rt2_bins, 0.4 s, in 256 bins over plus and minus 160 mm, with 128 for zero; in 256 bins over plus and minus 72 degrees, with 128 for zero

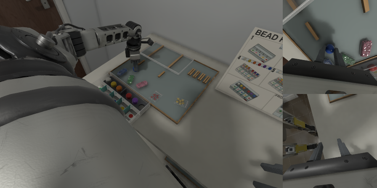R 350 -112 944, -4 50 -87, 100 8 0, 48. L 434 520 834, 2 0 -100, -56 -83 -1, 27. Base. Head 50 53. Camera 87 56 1342, 39 46 -80, 77 -64 0

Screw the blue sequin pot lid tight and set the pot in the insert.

0 128 128 128 128 128 128 145 127 127 147 128 128 128 255 128 128 128 128 128
